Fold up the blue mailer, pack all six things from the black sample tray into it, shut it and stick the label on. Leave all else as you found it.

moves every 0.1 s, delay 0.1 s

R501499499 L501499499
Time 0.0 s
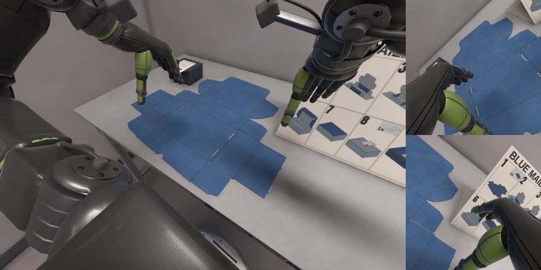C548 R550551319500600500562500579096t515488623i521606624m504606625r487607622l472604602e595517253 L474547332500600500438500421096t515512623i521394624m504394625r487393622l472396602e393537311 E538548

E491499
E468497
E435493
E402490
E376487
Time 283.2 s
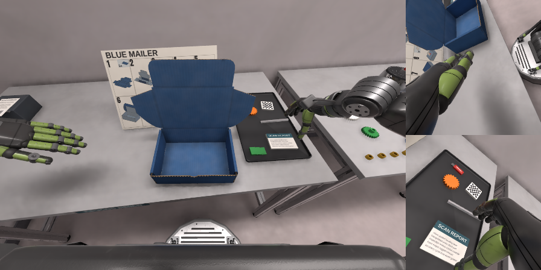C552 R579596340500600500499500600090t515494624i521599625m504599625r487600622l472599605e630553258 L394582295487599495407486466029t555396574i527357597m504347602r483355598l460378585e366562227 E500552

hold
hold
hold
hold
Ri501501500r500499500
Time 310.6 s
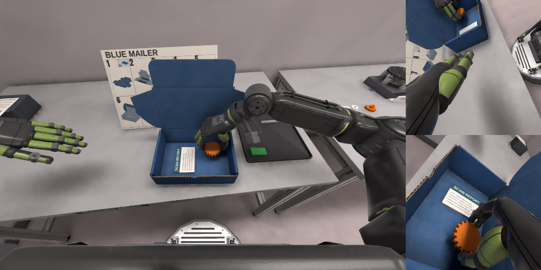C552 R506612323500600499400501507051t515511624i524578625m507576625r490543556l478542551e601569298 L395582295487599495407486467029t555396574i527357597m504347602r483355598l460378585e366561227 E500552

R500513499
hold
R501499499
hold
hold
hold
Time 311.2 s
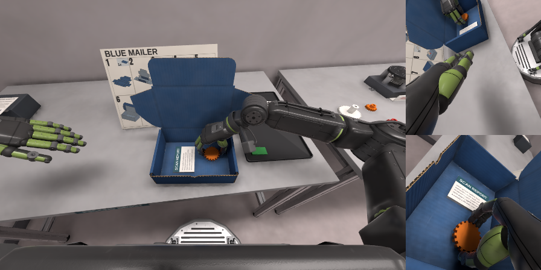C552 R506616323500600500400500507051t515511624i524578625m507576625r490543556l478542551e601569298 L395581295487599495407486467029t555396574i527357597m504347602r483355598l460378585e366561227 E500552

hold
R500501499
R500502499
R500502499
R500502500
R500502500t502515499
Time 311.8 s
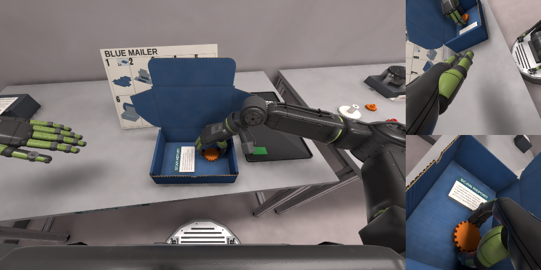C552 R506617322500600500400500507051t515511624i524578625m507576625r490543556l478542551e601570298 L395581295487599495407486467029t555396574i527357597m504347602r483355598l460378585e366561227 E500552

R501501500
R501501499
R501501499
R501502499
R501502499
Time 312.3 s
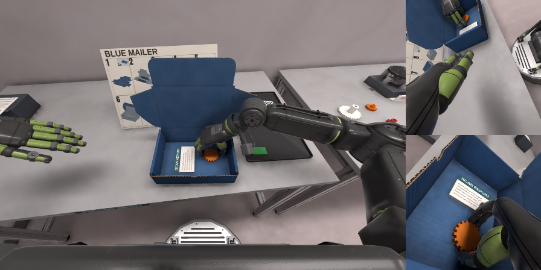C552 R506618322500600500400500507051t516511625i524578625m507576625r490543556l478542551e601570298 L395581295487599495407486467029t555396574i527357597m504347602r483355598l460378585e366561227 E500552

R501499499
hold
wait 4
Rt500511499i499495499m500495498
Rt500504500i500498500m500498500
Rt500499500i500501500m500501500
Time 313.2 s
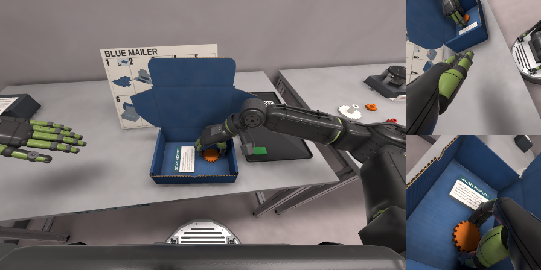C552 R506618322500600500400500507052t516511625i524578625m506576625r490543556l478542551e601570298 L395581295487599495407486467029t555396574i527357597m504347602r483355598l460378585e366561227 E500552

Rt500497500i500503500m500503500
Rt500495500i500505500m500505500
Rt500490500i500512500m500515500r500498504l500500503
Rt500494500i500509500m500512500l500499503
Rt499498500m500510500r500498507l501498506
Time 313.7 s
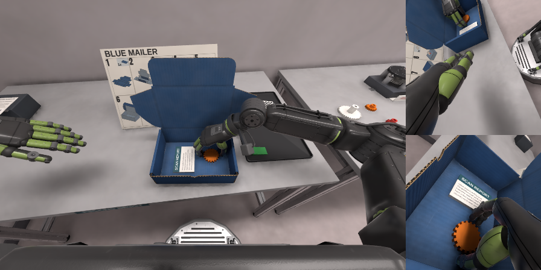C552 R506618322500600500400500507073t516501625i524589626m506589625r490542559l478541553e601570298 L395581295487599495407486467029t555396574i527357597m504347602r483355598l460378585e366561227 E500552

Rt499502500r500500504l500499504
Rm500501500r500500504
R501498500m500499500l500500502
R501490499r500500502
R501480499r500499502l501499502
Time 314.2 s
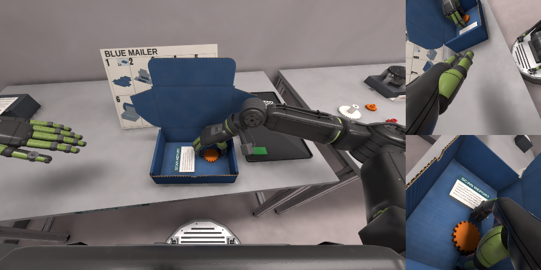C552 R506616322500600500400500507073t515503625i524590625m507591625r490541564l478540558e601570298 L395581295487599495407486467029t555396574i527357597m504347602r483355598l460378585e366561227 E500552

R501470498
R502463498500501500500
R507458497500503500500
R514457495500505500500
R527466494500508500500
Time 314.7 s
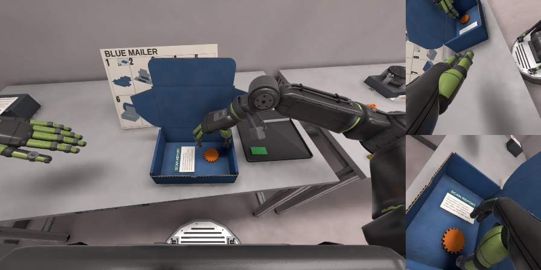C552 R508599321500600500401500511073t515503625i524590625m507591625r490540566l479539559e602563299 L395582295487599495407486467029t555396574i527357597m504347602r483355598l460378585e366561227 E500552

R540479496500511500500
R547491498499513500500e536490464
R548498499499514500500
R547501500500514500500
R547501502500514500500
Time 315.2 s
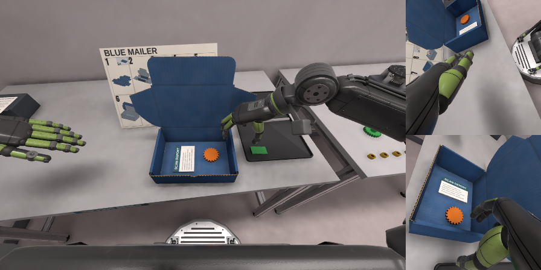C552 R530591320500600500406500533073t515503625i524590625m507591625r490540566l479539559e618556284 L395581295487599495407486467029t555396574i527357597m504347602r483355598l460378585e366561227 E500552

R546503505500515500500
R545504508500516499500
R545504512500517499500
R544505516500517500500
R539506519500517500500
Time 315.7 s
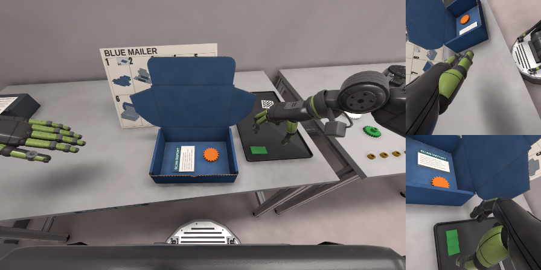C552 R554593325500600500420500560073t515503625i524590625m507591625r490540566l479539559e629554262 L395581295487599495407486467029t555396574i527357597m504347602r483355598l460378585e366561227 E500552

R533506520500517500500
R526505523500517500500
R521505527500517499500e498498507
R518506533500517499500
R515506537500517500500
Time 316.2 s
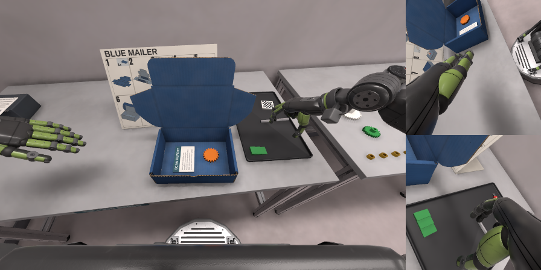C552 R570597338500600500443500582073t515503625i524590625m507591625r490540566l479539559e630555258 L394582295487599495407486467029t555396574i527357597m504347602r483355598l460378585e365561227 E500552

R513507538500517500500
R510506539500517499500
R507506541500517499500
R505506544501517500500
R505508546501517500500e482504533
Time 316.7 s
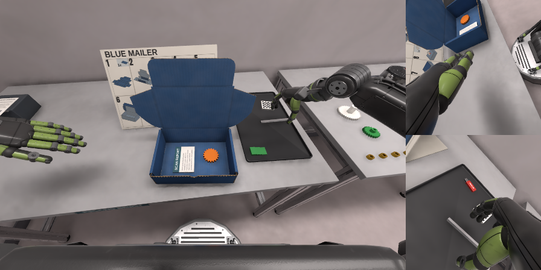C552 R576601360500600499472501596073t515503625i524590625m507591625r490540566l479539559e625558271 L395582295487599495407486467029t555396574i527357597m504347602r483355598l460378585e366561227 E500552

R505510546501517499500
R503509545501518499500
R501510543501517500500
R499512540501514500500
R499514533501512499500
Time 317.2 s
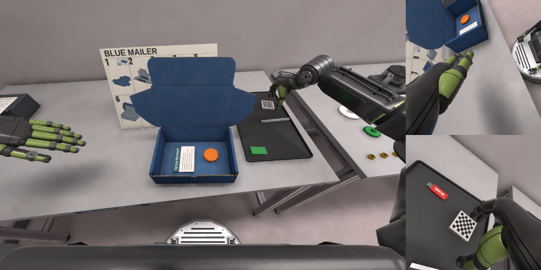C552 R578606384499600499504501600073t515503625i524590625m507591625r490540566l479539559e613560289 L395581295487599495407486467029t555396574i527357597m504347602r483355598l460378585e366561227 E500552

R499516520501508499500
R500517508
R501511501
hold
hold
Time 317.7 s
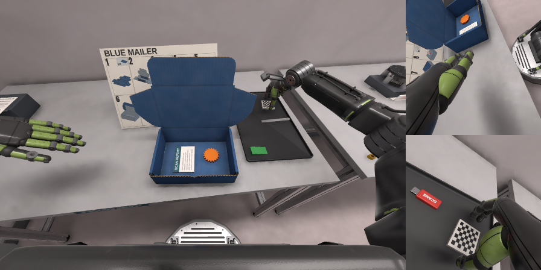C552 R578614391500600500513500599073t515503625i524590625m507591625r490540566l479539559e605564297 L395581295487599495407486467029t555396574i527357597m504347602r483355598l460378585e366561227 E500552

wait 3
R500499499
hold
hold
R500499499
R500501499
R501503499
R502504499501500500500
R501504499
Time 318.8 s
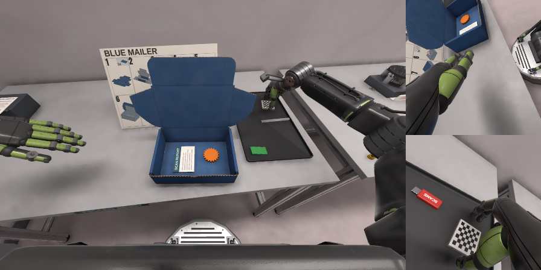C552 R577614392500600500513500599073t515503625i524590625m507591625r490540566l479539559e605564297 L395581295487599495407486467029t555396574i527357597m504347602r483355598l460378585e366561227 E500552

R501504499
R501503500
R501504500
R501504500
R501503500
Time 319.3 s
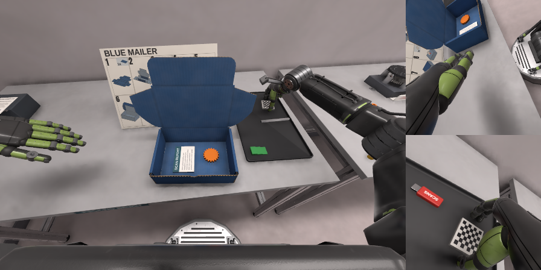C552 R578617392500600501513499599073t515503625i524590625m507591625r490540566l479539559e604565296 L395581295487599495407486467029t555396574i527357597m504347602r483355598l460378585e366561227 E500552

R501499499
hold
hold
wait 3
Rt500504500i500495500m500495500
hold
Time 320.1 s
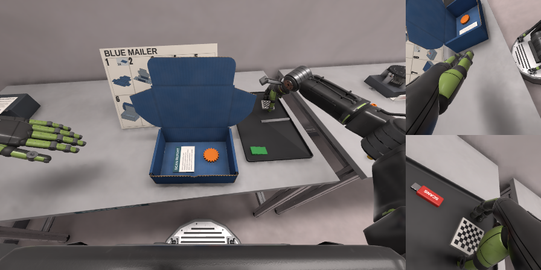C552 R578617392500600501513499599072t515503625i524590625m507590625r490540566l479539559e604566297 L395581295487599495407486467029t555396574i527357597m504347602r483355598l460378585e366561227 E500552

Ri500495500m500495500
Rt500504500i500495500m500495500
R500500499i500495500m500495500
Rt500504500i500495500m500495500
Rt500504500i500495500m500495500
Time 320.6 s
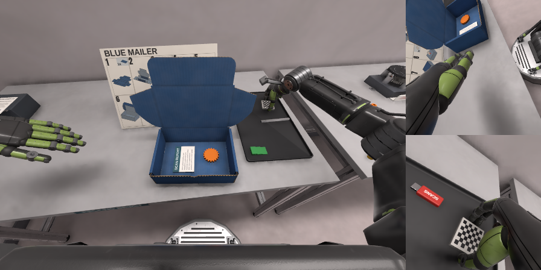C552 R578617392500600501513499599059t515507625i524581625m506582625r490540566l479539559e604566297 L395581295487599495407486467029t555396574i527357597m504347602r483355598l460378585e366561227 E500552

Ri500495500m500495500
R501500500t500504500i500495500m500495500
Rt501500500i499500500m500495500
Rt501504500i499499500m500499500
Rt501509499i499497499m500498499r500500498l500500499
Rt501515499i500494499m500496499r500500497l500500497
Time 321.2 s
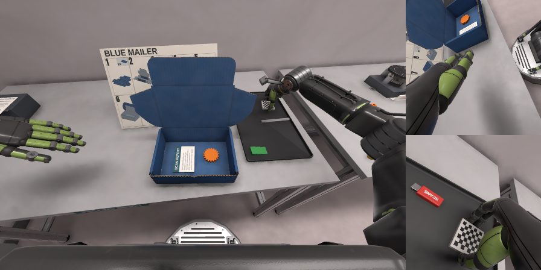C552 R578617392500600501513499599054t515508625i524577625m506577625r490540566l479539559e604566297 L395581295487599495407486467029t555396574i527357597m504347602r483355598l460378585e366561227 E500552

Rt500514499i500494499m500495499l501500497
Rt500515499i500492499m500493499r500500497
Rr500500497l501501498
Rl500500498
R501497499r500500497l500500498
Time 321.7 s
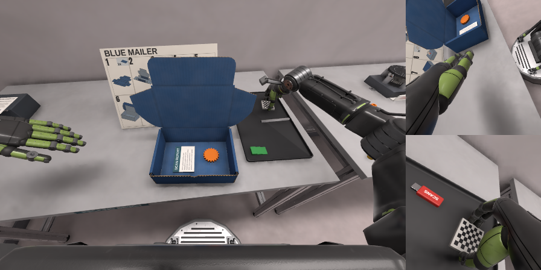C552 R578617392500600501513499599051t515510624i524576625m507577625r490540561l480540555e604566297 L395581295487599495407486467029t555396574i527357597m504347602r483355598l460378585e366561227 E500552

R501490499l500500498
R500481497r500501497l500501498
R499474488500496500500
R499471478500492500500
R499475469499489500500m499493498r499501499l500501499
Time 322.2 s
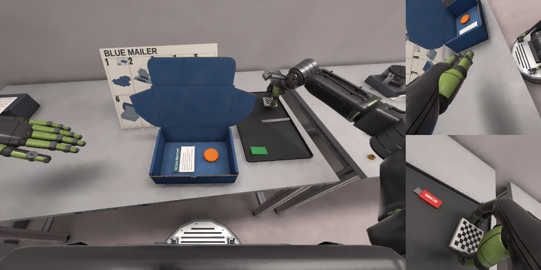C552 R577609388500600501509499600051t514510624i524576625m507577625r491541558l479540552e607563295 L395581295487599495407486467029t555396574i527357597m504347602r483355598l460378585e366561227 E500552

R498481463499487500500
R498486461499485501500
R498490460500484501500t501515499r500501499l500501499
R498493459500483500500
R497495459499483500500e519492469
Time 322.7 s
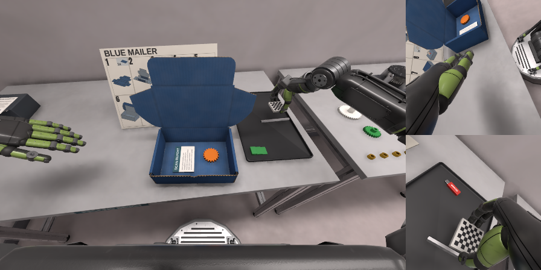C552 R576601367501600501480499598051t515510624i524576625m506576625r490542556l478542551e621559278 L395581295487599495407486467029t555396574i527357597m504347602r483355598l460378585e365561227 E500552

R496495460499483501500
R495493461499483501500
R492492462499484500500
R489490463500484500500
R487492464499483501500
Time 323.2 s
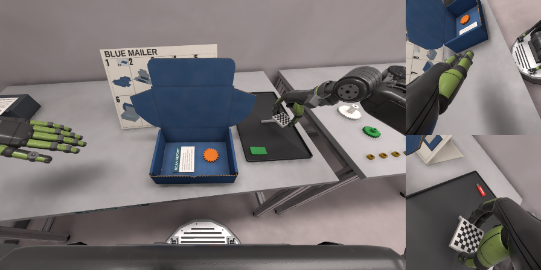C552 R573598348501600501454500589051t515510624i524576625m506576625r490542556l478542551e627557266 L394582295487599495407486467029t555396574i527357597m504347602r483355598l460378585e365561227 E500552

R485493466499483501500
R483494468499484500500
R480494471499484500500
R477492475500483501500
R473491479500483501500
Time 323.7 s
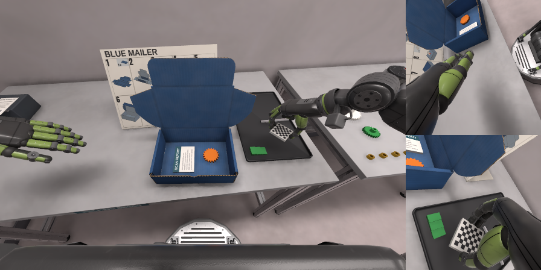C552 R563595330501600500429500570051t515510624i524576625m506576625r490542556l478542551e630555258 L394581295487599495407486467029t555396574i527357597m504347602r483355598l460378585e365561227 E500552

R468492482499484500500
R463493485499484500500
R460494488500484500500e489502530
R459495492500484500500
R458497495499484500500
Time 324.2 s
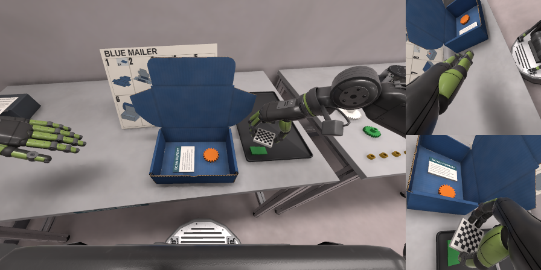C552 R542590321501600500409501542051t515510624i524576625m506576625r490542556l478542551e625555272 L395581295487599495407486467029t555396574i527357597m504347602r483355598l460378585e366561227 E500552

R457500498500485501500
R456502499500485501500
R455503498500485501500
R457504498500485500500e468503536
R460508498500486500500
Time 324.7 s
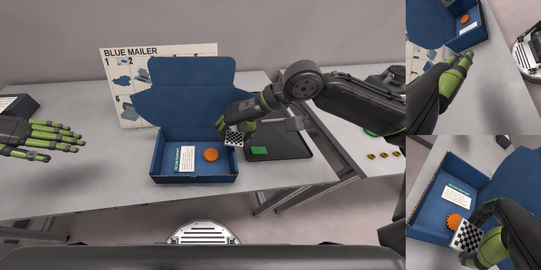C552 R520591320500600500401500517051t515510624i524576625m506576625r490542556l478542551e613558289 L395581295487599495407486467029t555396574i527357597m504347602r483355598l460378585e366561227 E500552

R467519500500488501500
R476531500500491501500
R488535500501495501500
R496535499501497501500
R501529500
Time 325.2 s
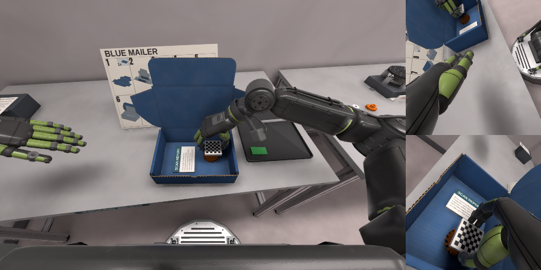C552 R506606321500600500400500500051t515510624i524576625m506576625r490542556l478542551e601566300 L395581295487599495407486467029t555396574i527357597m504347602r483355598l460378585e366561227 E500552

R501520501
R501510501500500500500
hold
Rt502515499i498492499m500493498r500501500
hold
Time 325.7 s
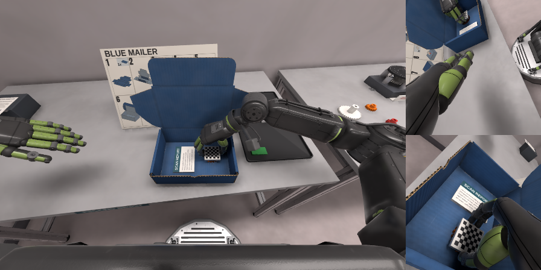C552 R506614321500600500400500499051t515510624i524576625m506576625r490542556l478542551e600571298 L395581295487599495407486467029t555396574i527357597m504347602r483355598l460378585e366561227 E500552

hold
hold
hold
R502499500
hold
hold
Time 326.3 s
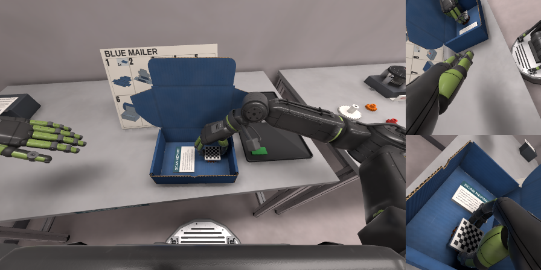C552 R506614321500600500400500499051t515510624i523576625m506576625r490543556l478542551e601571298 L395581295487599495407486467029t555396574i527357597m504347602r483355598l460378585e366561227 E500552

hold
R500500499t500515499i500493499
R499501500
R499501500
R500501500
R501501500
R501502500
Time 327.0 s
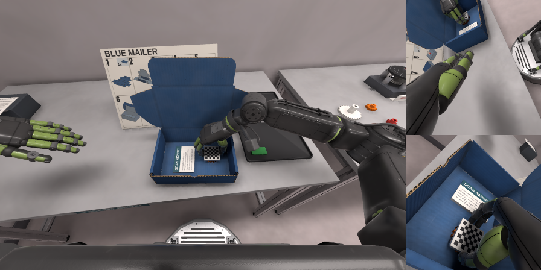C552 R506615321500600500400500499051t515510624i524576625m506576625r490543556l478542551e600571299 L395581295487599495407486467029t555396574i527357597m504347602r483355598l460378585e366561227 E500552

R501502499
R501502499
R501499500
hold
hold
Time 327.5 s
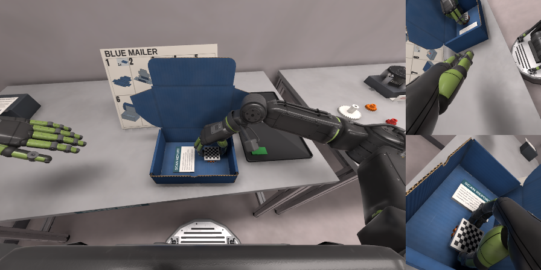C552 R506615322500600500400500499051t515510624i524576625m506576625r490543556l478542551e600572298 L395581295487599495407486467029t555396574i527357597m504347602r483355598l460378585e366561227 E500552

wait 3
Rt500509500i499496500m500496500
Rt500501500i500499500m500499500
Rt500498500i500502500m500502500
Rt500496500i500504500m500504500
Rt500493500i500511500m500511500r500499501l500499501
Rt500492500i500512500m500512500r500500503
Rt500497500r500499504l501498505
Rt500501500r500497504l500499503
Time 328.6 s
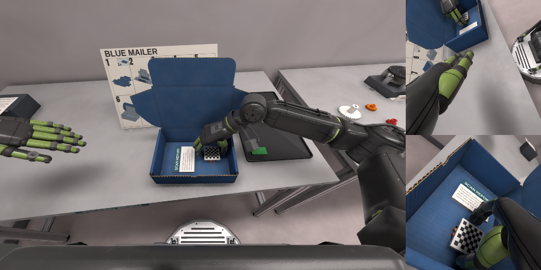C552 R506615322500600500400500499069t515502625i524587626m506586625r490542557l478541552e600572298 L395581295487599495407486467029t555396574i527357597m504347602r483355598l460378585e366561227 E500552

Rr500497504l501499506
Rr500498504
R501496499r500500502l501499504
R501487498r500500502l500500502
R501477499r500500502l500500501
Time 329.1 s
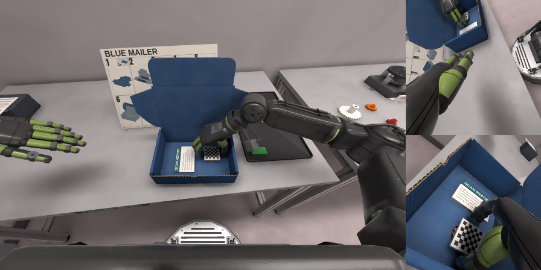C552 R506615322500600500400500499072t515503625i524590625m506590625r490539564l479539559e600572298 L395581295487599495407486467029t555396574i527357597m504347602r483355598l460378585e366561227 E500552

R501469500500502500500
R504464499500504500500r500501501
R512461498500506500500
R523465497500509500500
R536477498500512500500
